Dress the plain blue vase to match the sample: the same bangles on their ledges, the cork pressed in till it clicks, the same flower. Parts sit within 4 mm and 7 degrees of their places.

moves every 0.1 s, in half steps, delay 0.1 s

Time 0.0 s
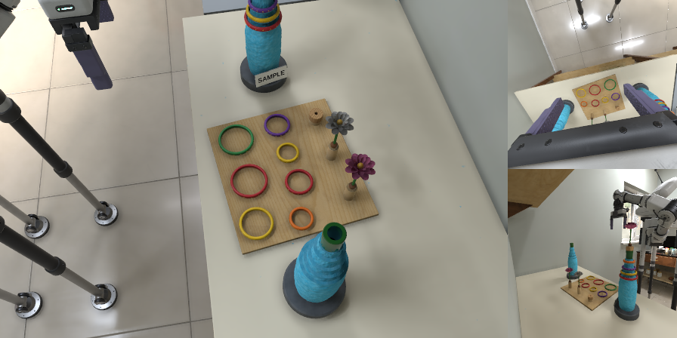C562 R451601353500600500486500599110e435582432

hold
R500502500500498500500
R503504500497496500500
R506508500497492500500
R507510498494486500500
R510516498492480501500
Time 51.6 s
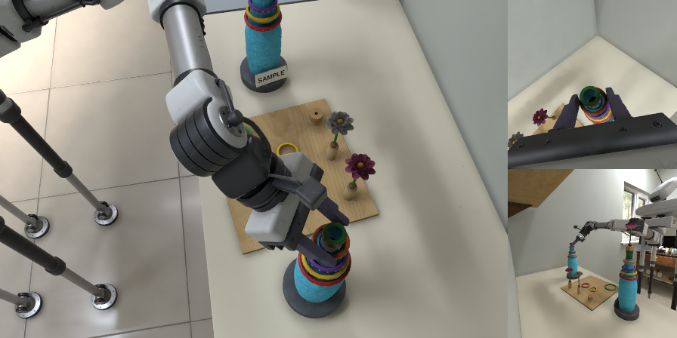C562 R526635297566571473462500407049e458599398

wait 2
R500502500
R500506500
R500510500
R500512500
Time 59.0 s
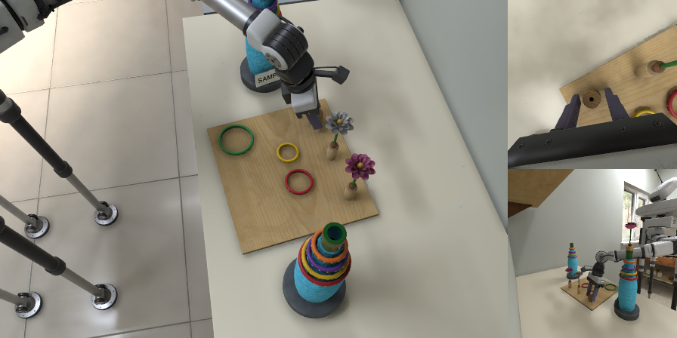C562 R533696391534594500500500400045e439625442

R500500500500500500468
hold
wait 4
R500494500
R500486500
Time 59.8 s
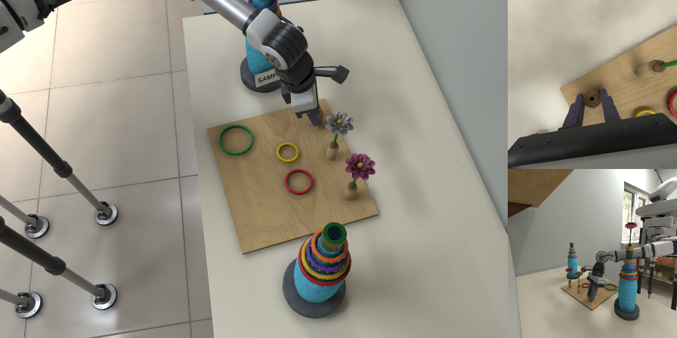C562 R533696392534594500500500400029e439625442

R500474500
R500466500
R500460500
R498458499
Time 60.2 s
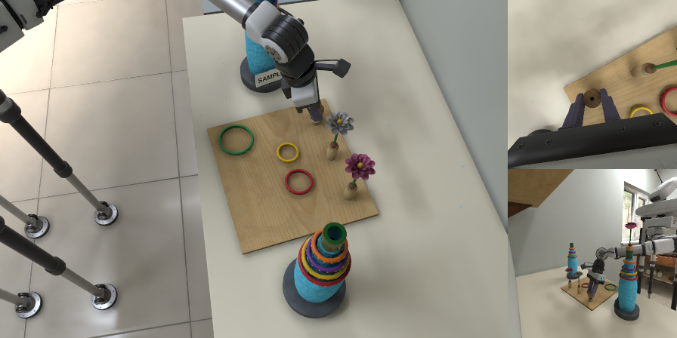C562 R533689392534594500500500400029e439622442

R495458493500502500500
R490458487
R484454479500504500500
R476450469500506500500
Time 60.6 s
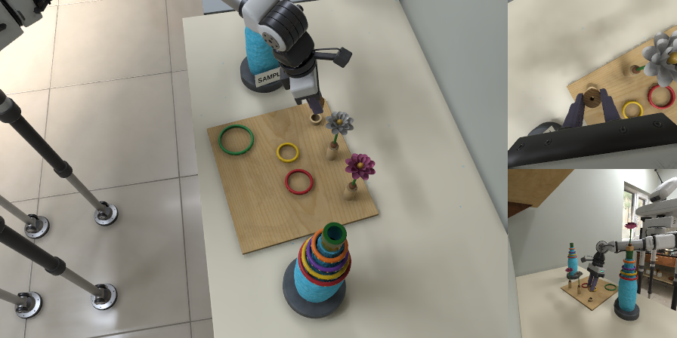C562 R532682390534594500499500400029e439619443

R469440460500508500500
R462434452502508501500
R459430444500508503500
R460430439499508502500
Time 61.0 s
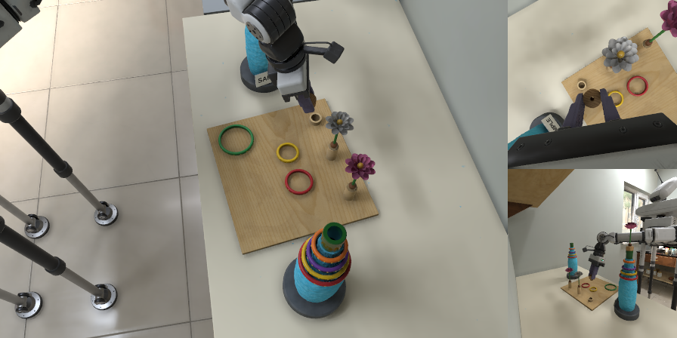C562 R525669381534594498494501400029e438612443

R465430436500510500500
R474432433500510500500
R482436426500510500500
R487438420499510502500
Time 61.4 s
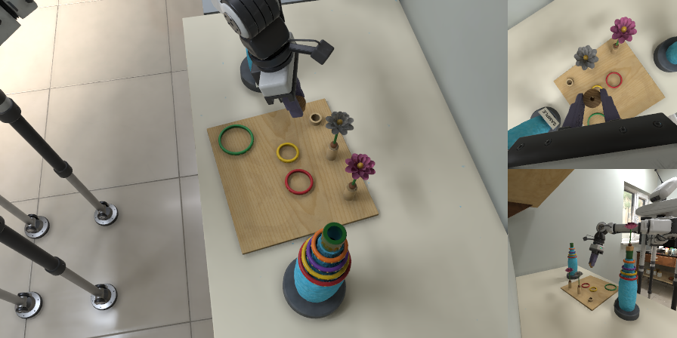C562 R518655368534594496488500401029e439604439

R489440417500510500500
R492440414500510500500
R492442414500512500500
R495442414500512500500
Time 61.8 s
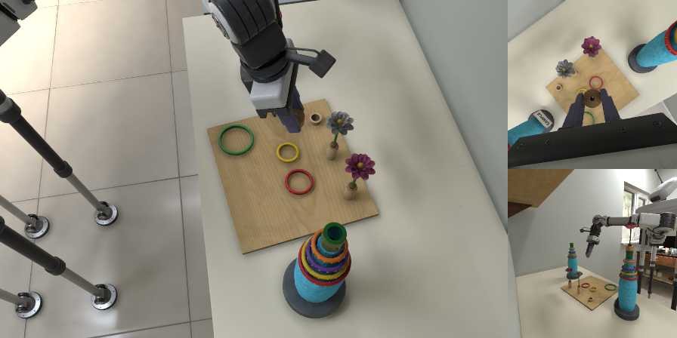C562 R516643351533594493480500402029e444597430

R494440415500512500500
R494438415500510500500
R492438417498510499500e528490434
R492442417498510499500e530502431
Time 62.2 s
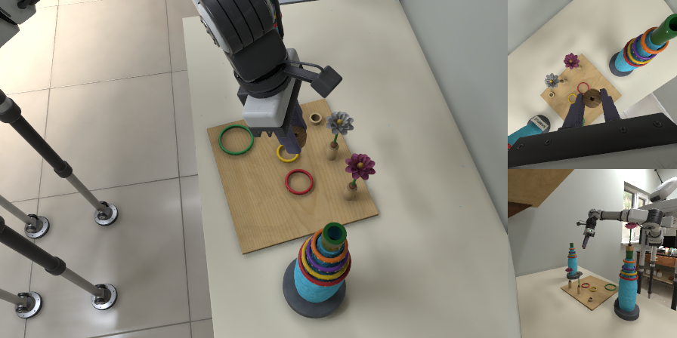C562 R515631334533594491473500404029e449591417

R492446420500510500500e525498431
R496450425500510500500
R499460433500508500500
R505470441500506500500
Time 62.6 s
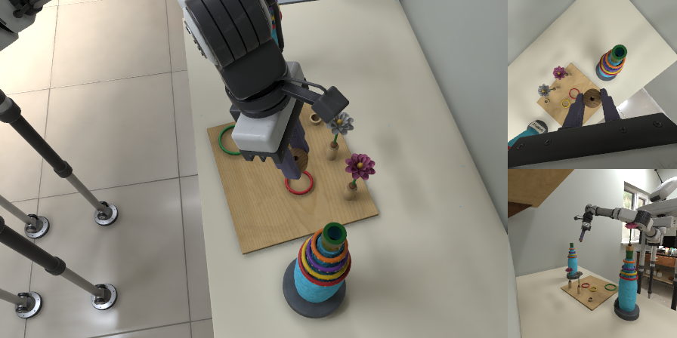C562 R514620318532594488466500406029e454590403

R513480445498506499500
R519490448498506499500
R525496453501506498500
R525500458501504498500
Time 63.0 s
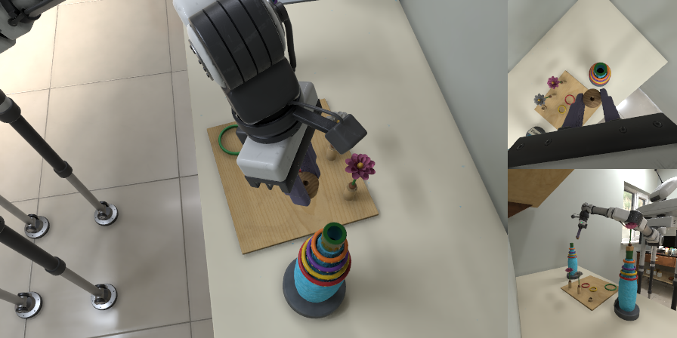C562 R516616307531594487462500407029e455588391

R523502464498504499500
R516502472
R511502481500502500500
R509500487
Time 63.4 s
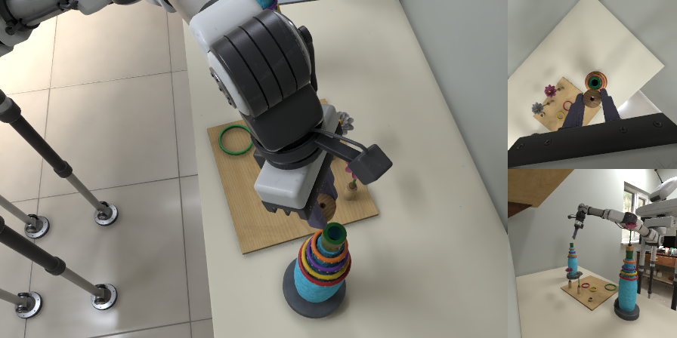C562 R521617300531594486460500408029e456589382

hold
hold
hold
R501502498
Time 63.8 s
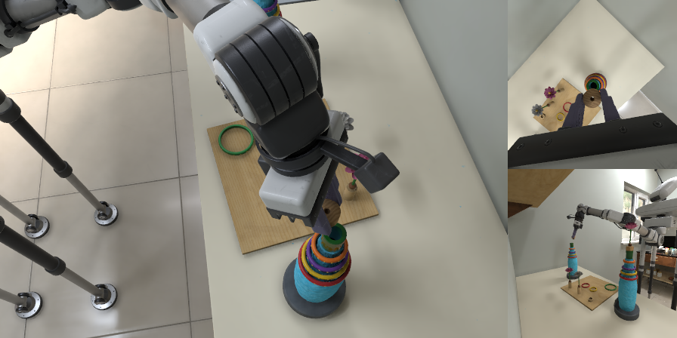C562 R521617299531594486460500409029e456589379

R505504497
R510508495
R514508493
R515510492
